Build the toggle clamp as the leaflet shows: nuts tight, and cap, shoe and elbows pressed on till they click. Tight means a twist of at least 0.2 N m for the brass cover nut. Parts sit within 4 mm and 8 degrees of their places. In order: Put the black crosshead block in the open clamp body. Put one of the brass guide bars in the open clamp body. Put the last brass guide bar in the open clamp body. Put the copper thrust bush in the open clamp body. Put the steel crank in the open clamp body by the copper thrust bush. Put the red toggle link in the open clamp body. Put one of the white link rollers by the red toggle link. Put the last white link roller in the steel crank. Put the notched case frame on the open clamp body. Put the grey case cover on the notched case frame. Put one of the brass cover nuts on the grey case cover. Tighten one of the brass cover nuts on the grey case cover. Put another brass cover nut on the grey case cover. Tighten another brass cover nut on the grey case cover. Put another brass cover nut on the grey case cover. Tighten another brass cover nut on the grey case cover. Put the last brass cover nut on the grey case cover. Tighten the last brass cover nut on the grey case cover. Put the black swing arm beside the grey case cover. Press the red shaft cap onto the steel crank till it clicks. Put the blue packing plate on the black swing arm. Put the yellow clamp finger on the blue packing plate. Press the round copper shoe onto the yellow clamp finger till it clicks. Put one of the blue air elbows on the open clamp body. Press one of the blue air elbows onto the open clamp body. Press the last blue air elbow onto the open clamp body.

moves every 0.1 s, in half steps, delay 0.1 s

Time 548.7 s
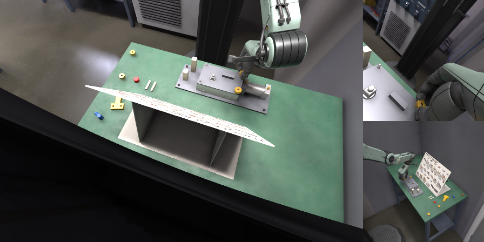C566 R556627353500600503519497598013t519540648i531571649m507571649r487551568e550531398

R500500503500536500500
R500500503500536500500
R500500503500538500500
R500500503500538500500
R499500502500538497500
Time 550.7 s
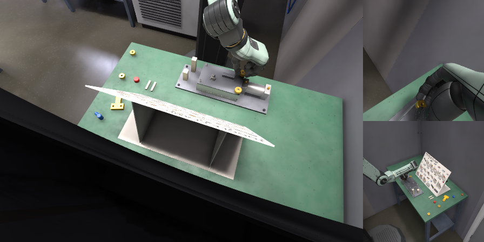C566 R556627355503600501600497499012t519540648i531571649m507571649r487551568e538556433

R500500503500538500500
R500500503498538499500
R500500503498536499500
R500500503500536500500
R502500501500538500500
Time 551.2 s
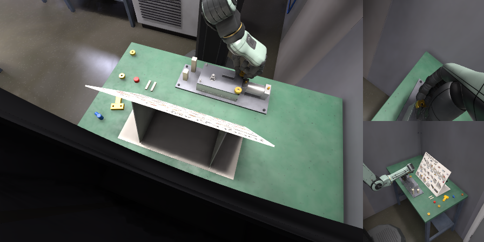C566 R556627356503600500595497468012t518540648i531571649m507572649r487551568e539560445

R502500501500538500500
R502500501499536502500
R502500501499536502500
R502500501500538500500
R502500501498538499500
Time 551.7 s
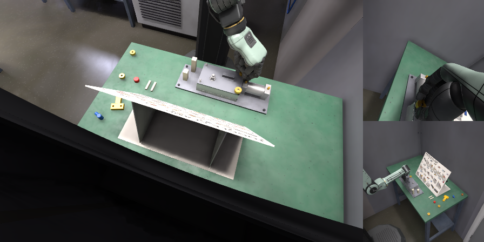C566 R556627356502600499578498437012t519540648i531571649m507572649r487551568e542563456

R500500503498536499500
R502500501500536500500
R502500501499536502500
R502498501499538502500
R502498501500538500500
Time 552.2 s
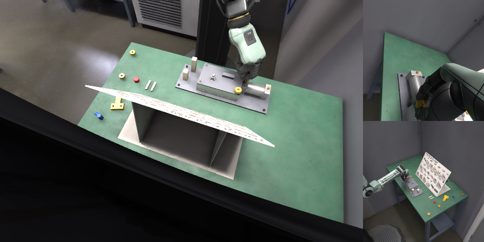C566 R557627356502600498548497412012t519541648i531572650m507572649r487551568e543564466

R502500501500536500500
R502498501500536500500
R502498501499536502500
R500500500499536502500
R500498500500534500500
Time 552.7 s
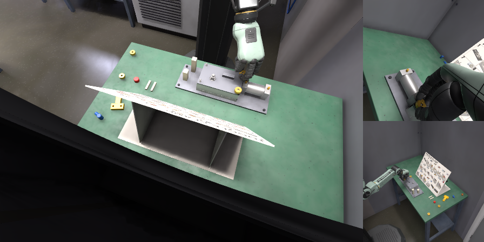C566 R557627356501600498515497401012t519541648i531572650m507572649r487551568e544564471

R500498500500520500500
hold
hold
hold
hold
R500498500500502500500
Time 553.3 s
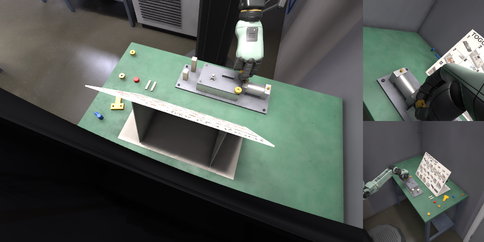C566 R558627356501600497499497400012t519541648i531572650m507572649r487551568e544564472

hold
hold
R500498500500512500500
R500496500500524500500t505531487i497484494m500486494r500501500
R500498500500528500500
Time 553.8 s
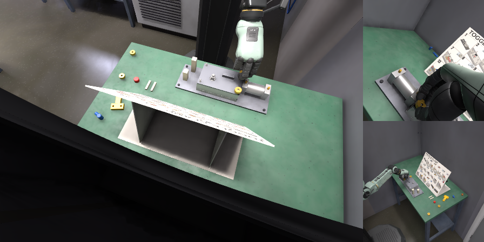C566 R558627356500600497492497400012t519541648i531572650m507572649r487551568e544564472

R500498500500528500500
R500498500500528500500
R501498498500528500500i496484494m499486494
R500498497500528500500
R498498499500526500500
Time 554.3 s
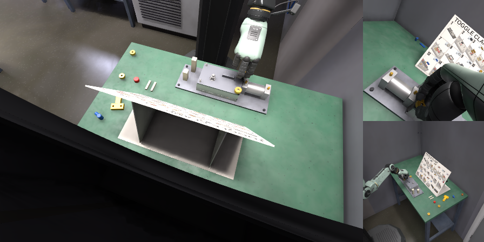C566 R558627356500600497465497406008t519543647i531570649m507570649r487552568e544564471

R498498499502516501500
hold
hold
hold
hold
hold
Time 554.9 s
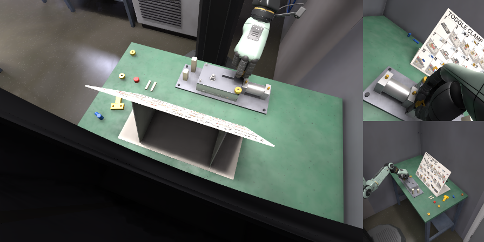C566 R558627355499600497456497410008t520542648i531570649m507569649r487552568e545564468

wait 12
Rt503529488
hold
R497498500500504500500
R499498502500516500500
R499498502500526500500
R497498500500528500500
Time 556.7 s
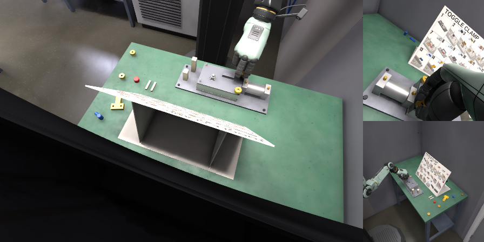C566 R558627355499600497451497413008t519543648i531570649m507569650r487552568e545564468

R497498500502528501500
R497498500502528501500
R497498500500528500500
R497498500500528500500
R497498500502522501500
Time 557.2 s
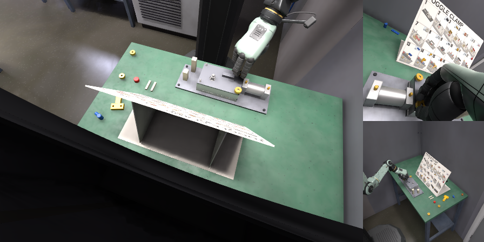C566 R558627355499600497427497432008t519542648i531570649m507569650r487552568e548564462

hold
R497498500
hold
hold
hold
hold
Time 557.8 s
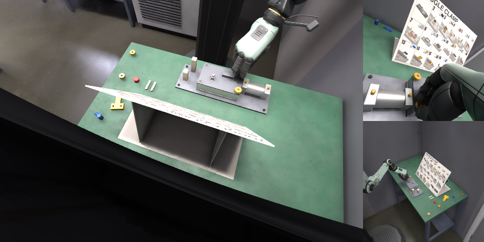C566 R558627355498600497422497437008t519542648i531570649m507569650r487552568e549563459

hold
hold
hold
hold
hold
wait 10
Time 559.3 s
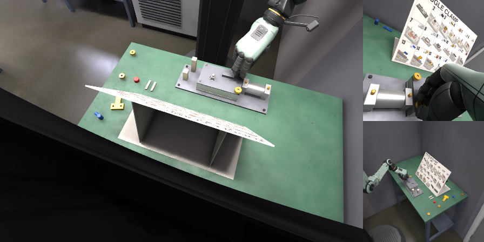C566 R559627355498600498422497437008t519542648i531570649m507569650r487552568e549563459

R497498500500512500500
R497498500500524500500
R497498500500528500500
R497498500503528500500
R497498500503528500500
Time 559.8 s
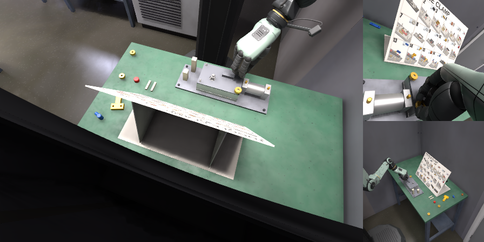C566 R559627355498600497413497451008t519542648i531569649m507569650r487552568e551562455

R497498500500528500500
R497498500500528500500
R497498500502526501500
R496498502503516500500
hold
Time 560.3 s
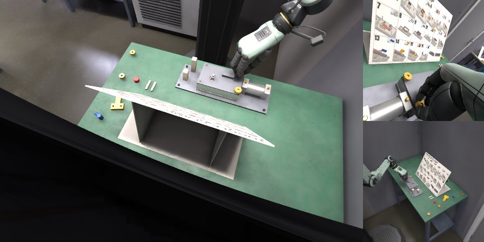C566 R559627354497600498403497475008t519542648i531569649m507569650r487552568e555560447

hold
R498498503500512500500
R498498503500524500500
R496498502502528501500t503528489m500486493
R496500502503528500500
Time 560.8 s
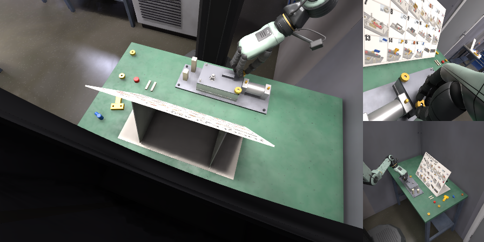C566 R558627354497600498401497485008t519543648i531570649m507569650r487552568e556559443

R496498502501528498500
R498498503501528498500
R498498503502528501500
R498498503502526501500
R498498503503516500500t505530488
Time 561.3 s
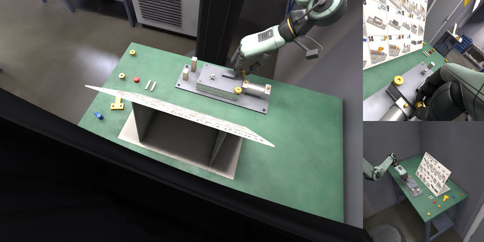C566 R558627354497600499401497514008t518542648i531569649m507569650r487552568e559556434

R498498503501506498500
hold
hold
R498498503502512501500
R498498503502524501500
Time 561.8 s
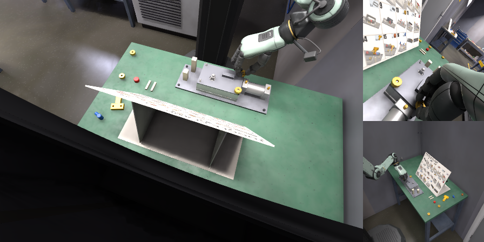C566 R558627354497600499402497520008t518542648i531569649m507569650r487552568e560554432

R498498503501526498500
R498498503501524498500
R498498503503516500500
hold
hold
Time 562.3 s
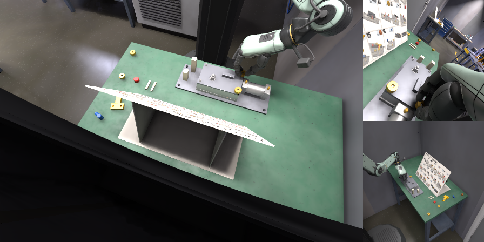C566 R558627353497600500408497539008t518542648i531569649m507569650r487552568e561551425

R499498504500512500500
R499498504500524500500
R498498503501526498500
R498498503501524498500t506529488m500486492
R499498504500516500500
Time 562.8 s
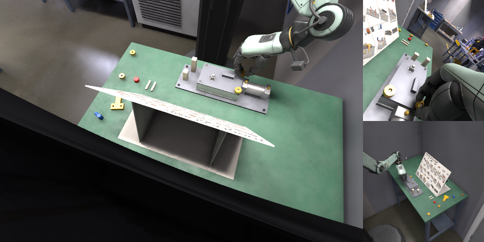C566 R558627353497600501415497553008t517542648i531568649m507570650r487552568e561548421

R499498504
hold
Rt508530488
R499498504501502498500
R499498504501512498500
R498498503503522500500
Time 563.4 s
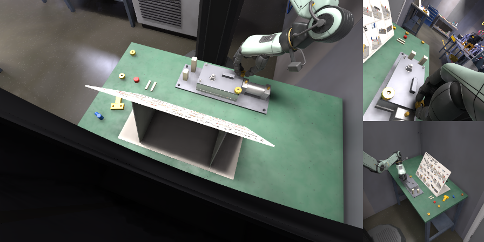C566 R558627353497600500418498558009t518542648i531568649m509570650r487552568e561547419

R498498503503528500500
R498498503500526500500
R499498504500516500500
hold
Rt509530488m498484492
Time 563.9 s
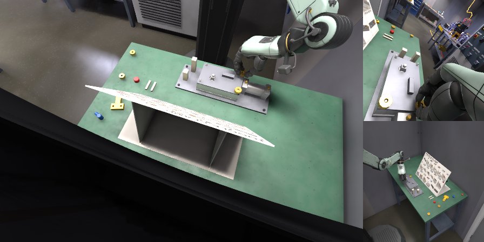C566 R557627353497600501431497572009t517542648i531568649m509570650r487552568e561543413

hold
R499498504501502498500
R499498504501512498500
R499498504501522498500
R499498504501528498500
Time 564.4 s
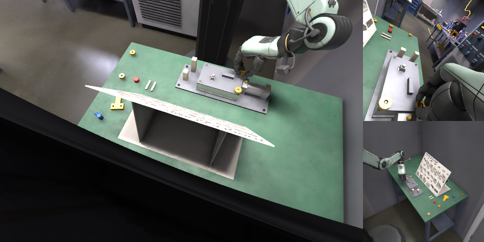C566 R557627353498600501434497575008t517542648i531568649m507570650r487552568e561542412

R499498504500526500500
R499498504500516500500t510530488
hold
hold
Rt508523492i497489496m500488494
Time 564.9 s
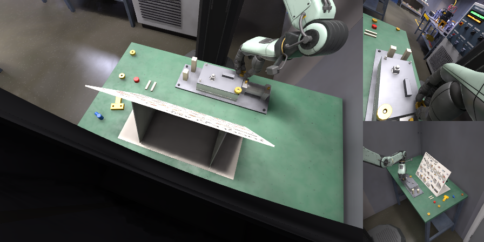C566 R557627353497600501448498585008t517542648i531568649m507570650r487552568e560539408

Rt503508498i499496499m500496498
Rt500499500i500501500m500501500
R500498503501502498500
Ri500501500m500501500
Rt501501500i500501500m500501500
Rt501499500i500502500m500503500
Rt502495500i500507500m500506500r500499503
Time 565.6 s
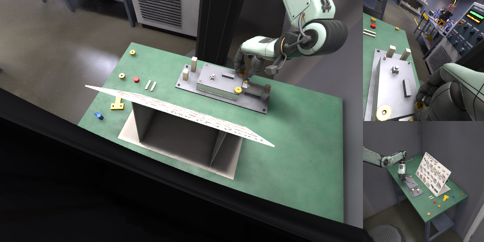C566 R557626353498600502449497586014t516538648i531571650m507572650r487552568e559539407

Rt503495500i499508500r500499506
Rt502497500m501503500r500499506
Ri500501500r500499506
Rt500501500r500499505
Rr500498505
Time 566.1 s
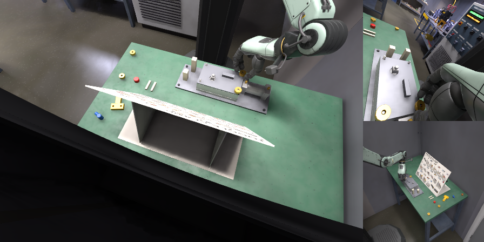C566 R557626354498600502449497586025t519534648i531578650m508577650r487550576e559539407

hold
hold
R500496500500484500500
R500494500500468500500
R500492503500462500500
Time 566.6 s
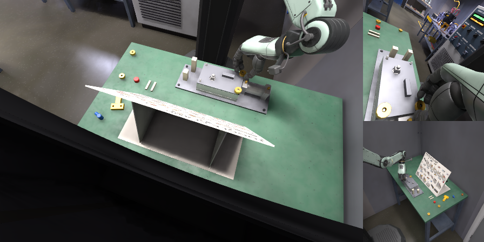C566 R557626353498600502441497581024t519535648i531578649m508577650r487548580e560540409

R500492503500462500500
R502496501499464502500
R502498501499464502500
R500500500500462500500
R500502500500462500500
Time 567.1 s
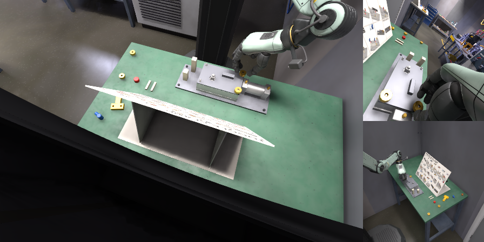C566 R558624354498600501419497558024t519535648i531578649m508577650r487548580e561547419

R502500501499464502500
R500500503499464502500
R500500503500464500500
R500500500500464500500
R500500500500464500500
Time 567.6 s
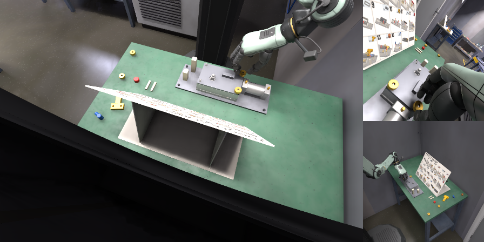C566 R558624354497600501402497522024t519535648i531578649m508577650r487548580e560554430

R499500502500464500500
R500500503497462500500
R502500501497462500500
R500502500500464500500
R499502502500464500500
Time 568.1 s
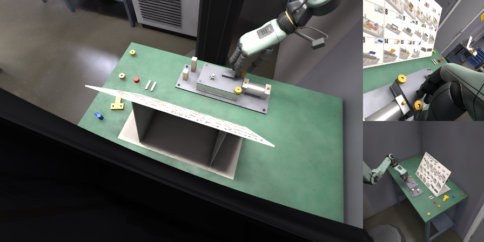C566 R558624354497600499401497486024t519535648i531578649m508577650r487548580e557559442

R499500502498464499500
R499500502498464499500
R499500502499464502500
R499500502499462502500
R500500500498462499500
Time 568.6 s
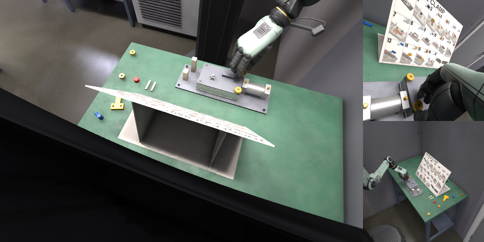C566 R558624355497600499412497452024t519535648i531578649m508577650r487548580e552562453

R500500500498464499500
R499500502500464500500
R499502502500464500500
R500502500498464499500
R500500500498464499500
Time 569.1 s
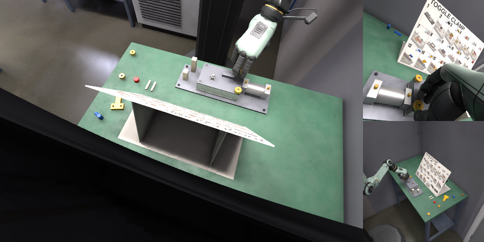C566 R558625355498600498435497424024t519535648i531578649m508577650r487548580e548564462

R499498502498464499500
R497500500498464499500
R497500500500464500500
R500500500500464500500
R500500500500462500500
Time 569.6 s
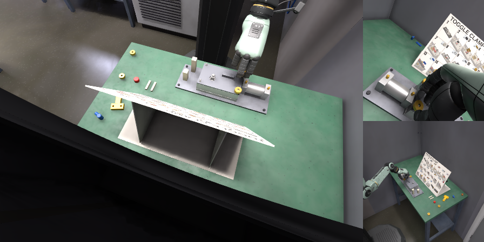C566 R558624356499600497462497407024t519535648i531578649m508577650r487548580e545564470

R499500502498462499500
R499500502498464499500
R500500500500464500500
R498500499500464500500
R498500499500464500500
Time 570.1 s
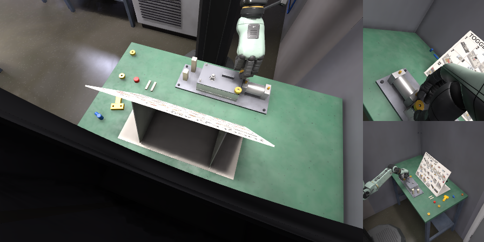C566 R558624356500600497501497400024t519535648i531578649m508577650r487548580e544564472

R500500500500462500500
R500500500501462498500
R497500500501464498500
R497502500500464500500
R500506500500464500500
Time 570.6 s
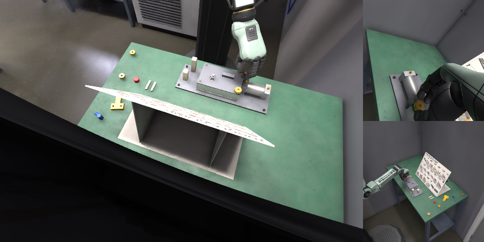C566 R557624356501600498533497406024t519535648i531578649m508577650r487548580e544564469

R500508500500464500500
R498508499500462500500
R498506499501466498500
R498502499501480498500
hold
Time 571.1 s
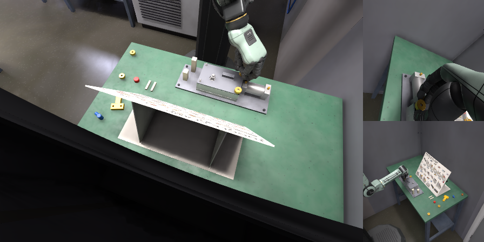C566 R557626356502600498565497424024t519535648i531578649m508577650r487548580e543564462

hold
R502500501500500500500
hold
hold
R501502498
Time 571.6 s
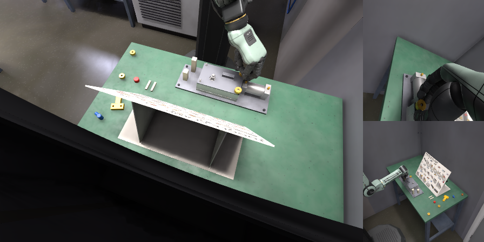C566 R557626356503600498565497424024t519535648i531578649m508577650r487548580e542563461

R502504497
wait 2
R500500500
hold
Rt500501500m500498500
Rt500504500i500497500m500495500
Rm500495500
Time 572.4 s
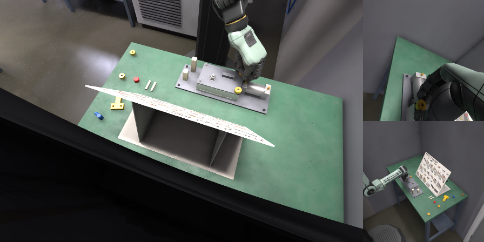C566 R557627356503600498565497424023t519535648i531578649m508576650r487548580e542563461

Rt500504500i500496500m500495500
Rt500499500i500496501m500500499
hold
Ri499495500m500500499
Rt501506499i499496499m500497500
